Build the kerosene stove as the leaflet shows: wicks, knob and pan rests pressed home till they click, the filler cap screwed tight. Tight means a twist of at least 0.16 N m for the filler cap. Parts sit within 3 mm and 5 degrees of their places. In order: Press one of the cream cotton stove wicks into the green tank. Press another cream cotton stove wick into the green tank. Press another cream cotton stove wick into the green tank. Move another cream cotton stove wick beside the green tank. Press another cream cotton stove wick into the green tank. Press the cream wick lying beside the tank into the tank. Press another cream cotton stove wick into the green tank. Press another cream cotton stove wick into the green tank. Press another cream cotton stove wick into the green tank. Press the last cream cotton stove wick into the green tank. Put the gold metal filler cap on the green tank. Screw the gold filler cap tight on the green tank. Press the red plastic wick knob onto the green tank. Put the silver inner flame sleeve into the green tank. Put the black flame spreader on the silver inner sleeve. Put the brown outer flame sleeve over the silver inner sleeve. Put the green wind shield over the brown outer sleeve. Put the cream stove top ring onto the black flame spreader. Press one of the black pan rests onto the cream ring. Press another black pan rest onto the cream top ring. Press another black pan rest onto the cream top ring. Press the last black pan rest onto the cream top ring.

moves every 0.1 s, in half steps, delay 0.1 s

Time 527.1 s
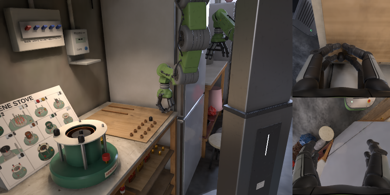C519 R620555608496600497409495458126t518426647i518574647m482574647r482426647e631518537 L525627553501600501412500548000t519506642i518495641m482484646r482516646e544552480

Lt500491495i500513493m500527486r500473487
Lt500492496i500512494m500525488r500475488
Li500511495r500476489
Lt500493497i500510495m500524489r500477490
Li500510495m500523489
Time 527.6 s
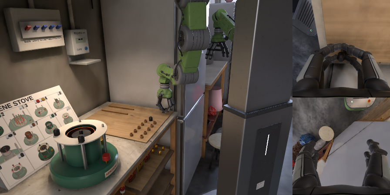C519 R620555608496600497409495458126t518426647i518574647m482574647r482426647e631518537 L525627553501600501412500548000t519506643i518495642m482484646r482515645e544552480

Lt500494497m500523490r500478490
Li500509496m500521490r500479491
Lt500495497i500508496m500520491r500480491
Lt500495498i500507497r500480492
Lm500519492r500481492
Lt500495498m500520492
L501496498t500496498i500506497m500519492
L501492498m500518492r500482492
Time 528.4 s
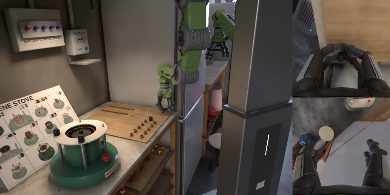C519 R620555608496600497409495458126t518426647i518574647m482574647r482426647e631518537 L525627553501600501412500548000t519507643i518495642m482484646r482516646e544552480

L501486498i500505498r500482493
L501476498t500497498m500518493r500483493
L498466496m500517493
L483450486
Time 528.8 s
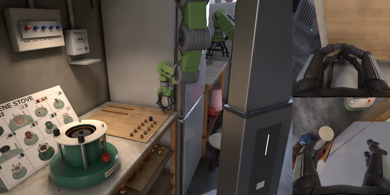C519 R620555608496600497409495458126t518426647i518574647m482574647r482426647e631518537 L525622553501600502412500548000t519507643i518495642m482484646r482516646e544552479

L466438471t500496498i500506497m500518492r500482492
L448444454t500495498i500507497m500520492r500480492
L432456442t500494497i500508496m500521491r500480491
L422466435
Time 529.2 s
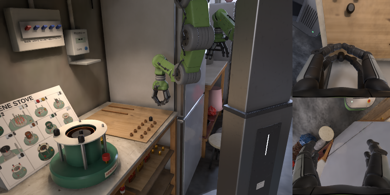C519 R620555608496600497409495458126t518426647i518574647m482574647r482426647e631518537 L516612546501600502412500548000t519507643i518495642m482484646r482516646e544551475

L419468433m500520491
L419470433t500495498i500507497r500480492
L420470434
L422470430
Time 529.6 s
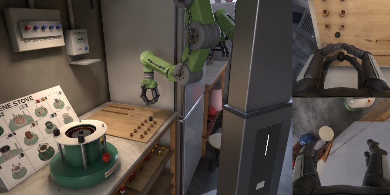C519 R620555608496600497409495458126t518426647i518574647m482574647r482426647e631518537 L497604531502600502412500548000t519507643i518495642m482484646r482515646e545549471

L427470426r500481492
L429468423i500506497m500519492
L432470417t500496498i500505497m500518492r500482492
L436470415i500505498r500483493
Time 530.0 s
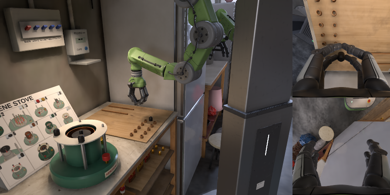C519 R620555608496600497409495458126t518426647i518574647m482574647r482426647e631518537 L482598515501600502412500548000t519507643i518495642m482484646r482515646e544547471

L439470414m500517493
L439470414i500505498
L439470414
L441470413
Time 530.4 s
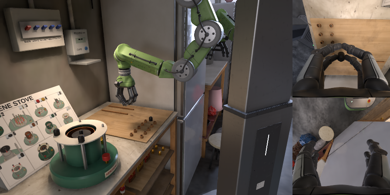C519 R620555608496600497409495458126t518426647i518574647m482574647r482426647e631518537 L469591497501600502412500548000t519507643i518495642m482484646r482515646e540544471

L445470411t500497499i500505498
L452470406
L460470401
L469472397i500504498r500484493
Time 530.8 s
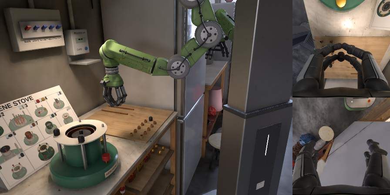C519 R620555608496600497409495458126t518426647i518574647m482574647r482426647e631518537 L458585478501600502412500548000t519507643i518495642m482484646r482515646e533541470

L477474395m500516493
L483476393
L485478393m500516494r500484494
L490482393r500485494
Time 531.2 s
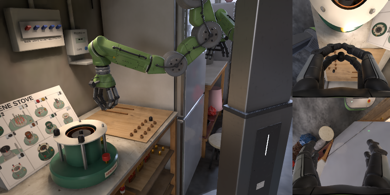C519 R620555608496600497409495458126t518426647i518574647m482574647r482426647e631518537 L454580455501600502412500548000t519507643i518495642m482484646r482515646e528537466

L492486394
L495492405t500497499i500503499
L499496421
L503498442
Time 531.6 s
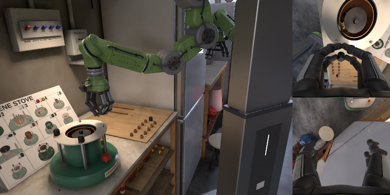C519 R620555608496600497409495458126t518426647i518574647m482574647r482426647e631518537 L452579437501600502412500548000t519507644i518495642m482484646r482515646e524535462

L504498461t500498499m500515494
L503500479i500502499m500514495r500486495
Lt500499499m500513495r500487495
Li500501499
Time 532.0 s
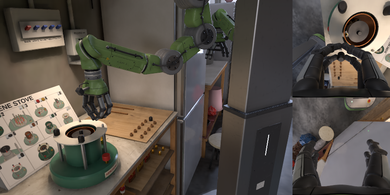C519 R620555608496600497409495458126t518426647i518574647m482574647r482426647e631518537 L452579430501600502412500548000t519508644i518494643m482484646r482515646e522534459

hold
Lt500497499i500503499m500515494r500486495
Lt500496498i500505498m500517493r500484493
Li500506497r500483493
L505498499i500505497r500484493
Li500504498
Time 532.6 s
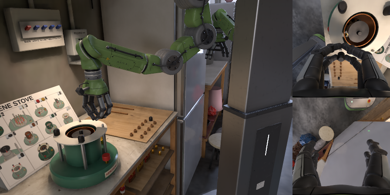C519 R620555608496600497409495458126t518426647i518574647m482574647r482426647e631518537 L452579430501600501412500548000t519507643i518495642m482484646r482515646e522534459

hold
Li500505498r500483494
Lm500518492r500483493
L501502498
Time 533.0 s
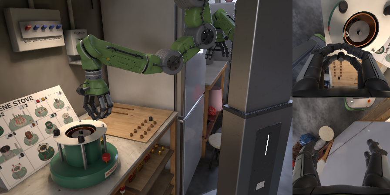C519 R620555608496600497409495458126t518426647i518574647m482574647r482426647e631518537 L453579430501600501412500548000t519507643i518495642m482484646r482515646e523534459

L500512500
L502520501m500517493
L502522501
L503518499
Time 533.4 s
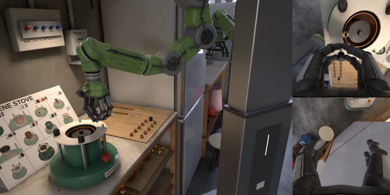C519 R620555608496600497409495458126t518426647i518574647m482574647r482426647e631518537 L452582430501600501412500548000t519507643i518495642m482484646r482515646e523536459

L501512498
L501506498
hold
hold
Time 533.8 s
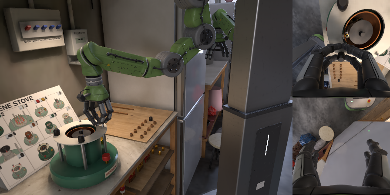C519 R620555608496600497409495458126t518426647i518574647m482574647r482426647e631518537 L452585430501600501412500548000t519507643i518495642m482484646r482515646e523537459

L504500498
L504502498
L504504498
L503504499
L503504499
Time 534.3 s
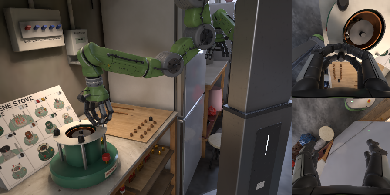C519 R620555608496600497409495458126t518426647i518574647m482574647r482426647e631518537 L453585430501600501412500548000t519507643i518495642m482484646r482515646e523537459

L501504498
hold
hold
L503500499
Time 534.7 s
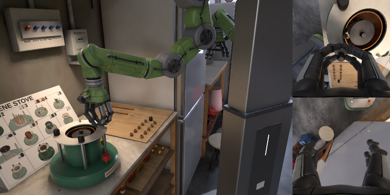C519 R620555608496600497409495458126t518426647i518574647m482574647r482426647e631518537 L452586430501600501412500548000t519507643i518495642m482484646r482515646e523537459

hold
hold
hold
hold
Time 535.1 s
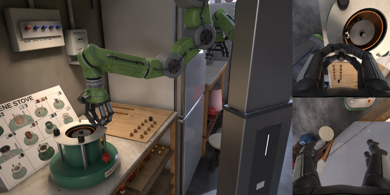C519 R620555608496600497409495458126t518426647i518574647m482574647r482426647e631518537 L453586430501600501412500548000t519507643i518495642m482484646r482515646e523537459

L501502498
L501504498
L501506498
hold
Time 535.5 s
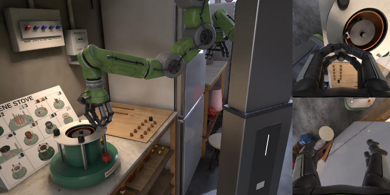C519 R620555608496600497409495458126t518426647i518574647m482574647r482426647e631518537 L452587430501600501412500548000t519507643i518495642m482484646r482515646e523538459

L501502498
hold
hold
hold
L503502499
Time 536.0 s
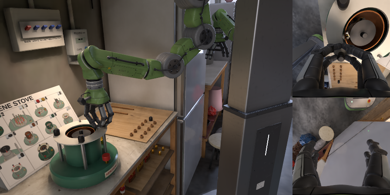C519 R620555608496600497409495458126t518426647i518574647m482574647r482426647e631518537 L452588430501600501412500548000t519507643i518495642m482484646r482515646e523538459

hold
L503502499
hold
hold
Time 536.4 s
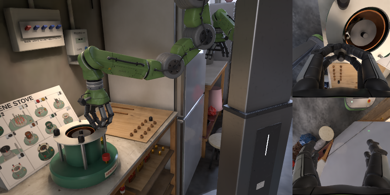C519 R620555608496600497409495458126t518426647i518574647m482574647r482426647e631518537 L453588430501600501412500548000t519507643i518495642m482484646r482515646e524538459

hold
L503500499
L503504499
L503506499
L503508499
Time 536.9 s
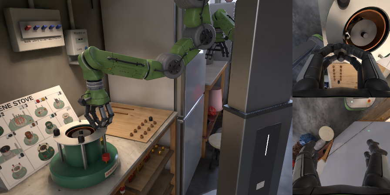C519 R620555608496600497409495458126t518426647i518574647m482574647r482426647e631518537 L453589430501600501412500548000t519507643i518495642m482485646r482515646e524538459

L501510498
L501510498t500496498m500517493
L504512498i500506497m500518493r500483493
L502514497t500495498i500507497m500519493r500482493
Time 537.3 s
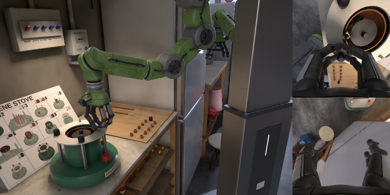C519 R621555608496600497409495458126t518426647i518574647m482574647r482426647e631518537 L453589430501600502412500548000t519507643i518495642m482485645r482515645e524539459

Lm500519493
Lm500519492r500481492
hold
Lm500518493r500482493
hold
L504508498
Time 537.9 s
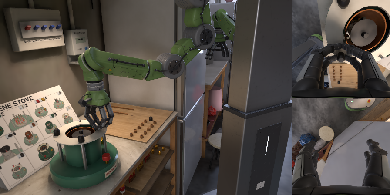C519 R621555608496600497409495458126t518426647i518574647m482574647r482426647e631518537 L453589430501600502412500548000t519507643i518495642m482485645r482515645e523539459

L501506498
L501502498
L502498497
L502496497
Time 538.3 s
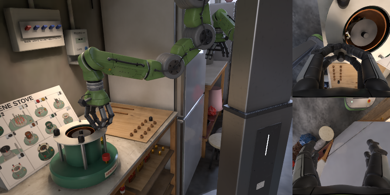C519 R620555608496600497409495458126t518426647i518574647m482574647r482426647e631518537 L453589430501600502412500548000t519507643i518495642m482484645r482515645e524538459

Lt500496498i500506497
L501496498m500518493r500483493
hold
Li500505497m500517493
Lt500497498i500505498r500484493
hold
